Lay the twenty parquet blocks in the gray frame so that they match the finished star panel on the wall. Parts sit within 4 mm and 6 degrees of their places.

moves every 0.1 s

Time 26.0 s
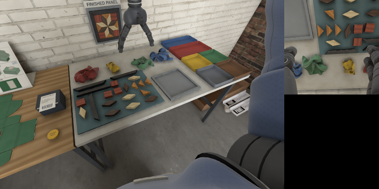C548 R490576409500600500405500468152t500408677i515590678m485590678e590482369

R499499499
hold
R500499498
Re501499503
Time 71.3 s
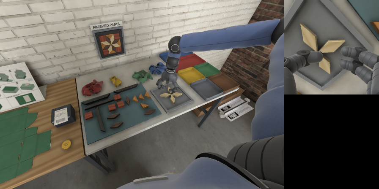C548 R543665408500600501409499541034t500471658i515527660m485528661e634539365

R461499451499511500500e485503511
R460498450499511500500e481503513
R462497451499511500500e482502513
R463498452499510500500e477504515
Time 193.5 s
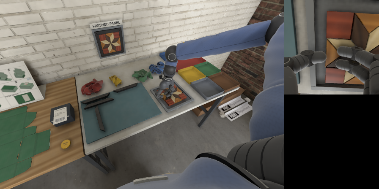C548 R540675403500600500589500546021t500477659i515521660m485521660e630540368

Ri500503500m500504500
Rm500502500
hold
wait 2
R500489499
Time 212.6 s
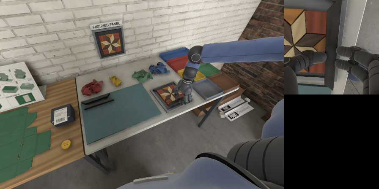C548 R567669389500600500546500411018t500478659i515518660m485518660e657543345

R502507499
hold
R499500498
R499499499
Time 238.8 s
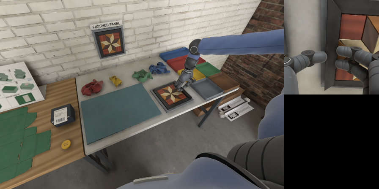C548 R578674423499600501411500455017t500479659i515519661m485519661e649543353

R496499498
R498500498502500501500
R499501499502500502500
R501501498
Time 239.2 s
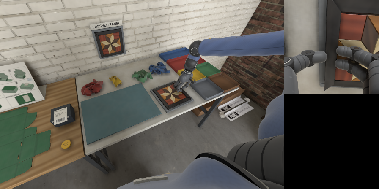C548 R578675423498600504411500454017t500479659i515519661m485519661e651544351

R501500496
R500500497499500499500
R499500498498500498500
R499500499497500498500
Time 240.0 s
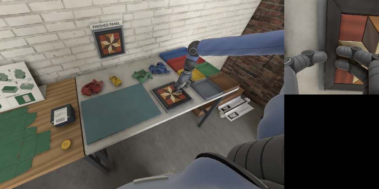C548 R578676422500600500411500454017t500479659i515519661m485519661e648544354

hold
Rt500508496i500494497m500494497
Rt500503499i500498499m500498499
Rt500499500i500501500m500501500
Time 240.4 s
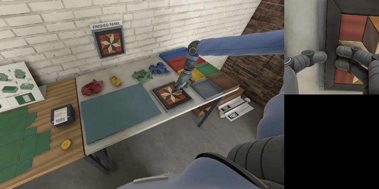C548 R578676422500600500411500454017t500479660i515519661m485519661e648544354

Rt500498500i500502500m500502500
Rt500496500i500504500m500504500
Rt500496500i500505500m500505500
Rm500504499
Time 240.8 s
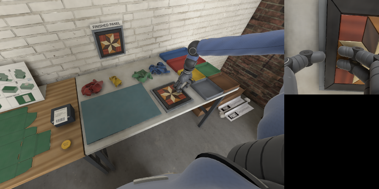C548 R578676422500600500411500454025t500475660i515523661m485523661e648544354

Rt500499499i500502499m500502499
R499499498
hold
hold
hold
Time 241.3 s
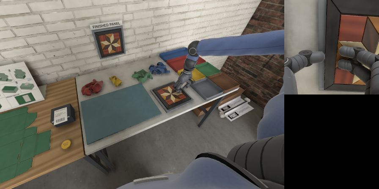C548 R578676422500600500411500454027t500475659i515524660m485524660e648544354

R500489499
R500477499e501491498
R499463498
R498454496
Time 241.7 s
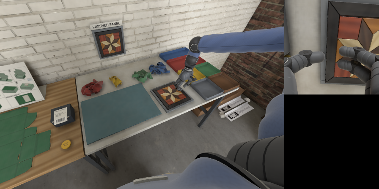C548 R578668422499600500411500454027t500475659i515524660m485524660e650540352

R497450493
R496452491500500499500e506486492
R497461491e504487494
R497472491
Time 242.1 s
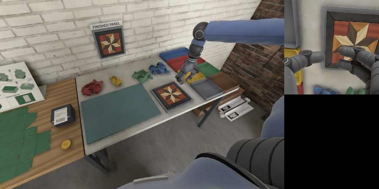C548 R577649419500600501411500454027t500475659i515524660m485524660e653535347

R498483494
R499490496
hold
R499497498
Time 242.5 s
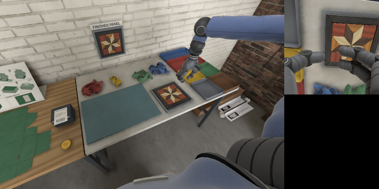C548 R577644418500600501411500454027t500475659i515524660m485524660e654533346

hold
hold
hold
hold
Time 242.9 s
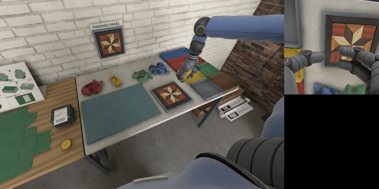C548 R577644418500600500411500454027t500475659i515524660m485524660e654533347

hold
hold
hold
hold
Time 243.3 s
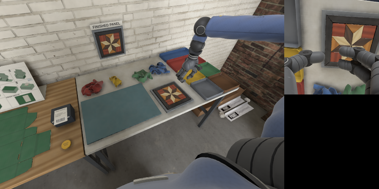C548 R577644418500600500411500454027t500475659i515524660m485524660e654533347

done
